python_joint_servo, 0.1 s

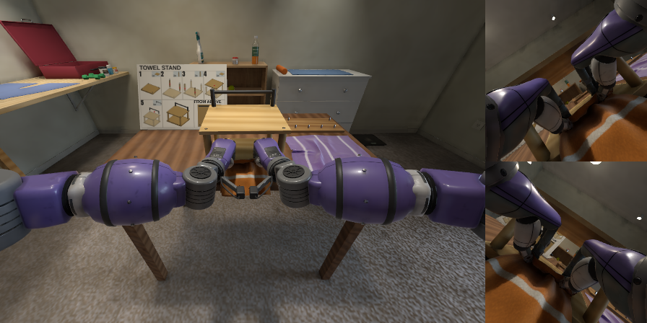R joints 121 37 -102 104 -9 -55 99, 697 -45 48, 68 14 -72, 69 20 70, 0, tips 14 39 125, 17 54 126, 4 50 126, -13 47 122. L joints 119 34 -99 104 -8 -60 96, 695 34 48, 69 -11 -72, -70 16 -69, 0, tips 12 -35 125, 17 -49 125, 4 -50 125, -13 -47 122. Torso joints 216. Base. Head 0 35. Camera 230 0 363, 82 0 -57, 0 -100 0
right.servo_j([2.114, 0.642, -1.773, 1.813, -0.161, -0.953, 1.723])
right.gripper.move(0.000)
right.move_thumb(0.014, 0.039, 0.125)
right.move_index(0.017, 0.054, 0.126)
right.move_middle(0.004, 0.050, 0.126)
right.move_ring(-0.013, 0.047, 0.122)
left.servo_j([2.077, 0.597, -1.727, 1.812, -0.139, -1.040, 1.684])
left.gripper.move(0.000)
left.move_thumb(0.012, -0.035, 0.125)
left.move_index(0.017, -0.049, 0.125)
left.move_middle(0.004, -0.050, 0.125)
left.move_ring(-0.013, -0.047, 0.122)
torso.move(0.216)
base.move(0.000, 0.000, 0.000)
head.move(0.000, 0.611)

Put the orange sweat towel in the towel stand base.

right.servo_j([2.110, 0.632, -1.767, 1.781, -0.161, -0.932, 1.724])
right.move_thumb(0.017, 0.062, 0.116)
right.move_index(0.019, 0.036, 0.120)
right.move_middle(0.004, 0.042, 0.122)
left.servo_j([2.074, 0.588, -1.721, 1.780, -0.140, -1.017, 1.684])
left.move_thumb(0.017, -0.059, 0.116)
left.move_index(0.019, -0.036, 0.119)
left.move_middle(0.005, -0.044, 0.122)
left.move_ring(-0.013, -0.048, 0.121)
head.move(0.002, 0.612)
